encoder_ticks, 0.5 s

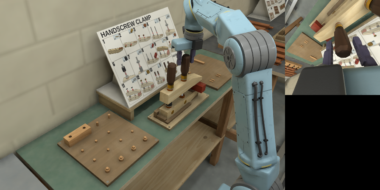R joints 4 14 -34 82 -24 104 137, 449 -225 220, 0 1 -100, 47 88 1, 43. Torso joints 300. Base. Camera 16 562 665, 53 -63 -57, -76 -65 0
2093,2210,1658,2984,1772,3231,3612,43,300,0,0,2048

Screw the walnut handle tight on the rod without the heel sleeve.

2174,2230,1775,2942,1744,3248,2983,43,300,0,0,2048
